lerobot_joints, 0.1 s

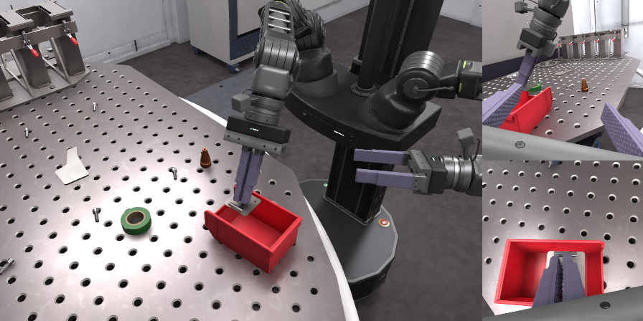R joints -30 64 18 38 136 -61 23, 699 187 1062, 51 22 -83, 39 -92 0, 5. L joints -69 -59 -86 113 11 52 63, 482 299 1083, 56 -82 -7, -79 -51 -35, 110. Torso joints 535. Camera 1053 567 1600, -51 -56 -65, -73 68 0
{"right_j1.pos": -30.4, "right_j2.pos": 64.3, "right_j3.pos": 18.4, "right_j4.pos": 38.0, "right_j5.pos": 136.1, "right_j6.pos": -61.2, "right_j7.pos": 22.5, "right_grip.pos": 4, "left_j1.pos": -68.9, "left_j2.pos": -59.2, "left_j3.pos": -86.4, "left_j4.pos": 112.8, "left_j5.pos": 10.6, "left_j6.pos": 52.1, "left_j7.pos": 62.6, "left_grip.pos": 100, "t1.pos": 535.3}

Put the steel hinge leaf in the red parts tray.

{"right_j1.pos": -30.3, "right_j2.pos": 64.8, "right_j3.pos": 18.4, "right_j4.pos": 37.9, "right_j5.pos": 135.9, "right_j6.pos": -60.8, "right_j7.pos": 22.6, "right_grip.pos": 0, "left_j1.pos": -68.9, "left_j2.pos": -59.2, "left_j3.pos": -86.4, "left_j4.pos": 112.8, "left_j5.pos": 10.6, "left_j6.pos": 52.1, "left_j7.pos": 62.6, "left_grip.pos": 100, "t1.pos": 535.2}
